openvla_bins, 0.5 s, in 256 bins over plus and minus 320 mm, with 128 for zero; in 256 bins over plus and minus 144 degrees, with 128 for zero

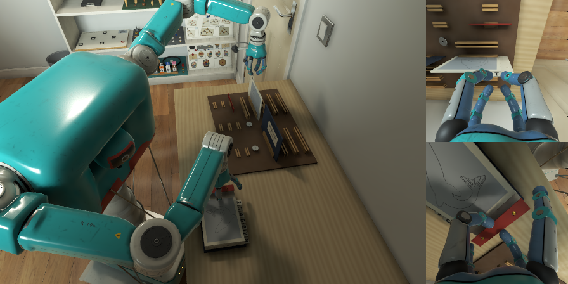R 10 153 857, 0 66 75, -14 -74 66, 17, tips 0 -15 111, 78 0 121, 0 15 111, -77 0 121. L 172 -300 1122, 1 68 74, -82 -42 40, 23, tips 0 18 123, 19 0 123, 0 -19 123, -18 0 123. Base. Camera 1549, 0 -67 -74

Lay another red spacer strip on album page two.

129 130 130 128 128 128 4 128 128 128 128 128 128 128 128 128 129 128 128 128 128 128 128 128 128 47 128 128 128 128 128 128 128 128 128 128 128 128 128 128 128
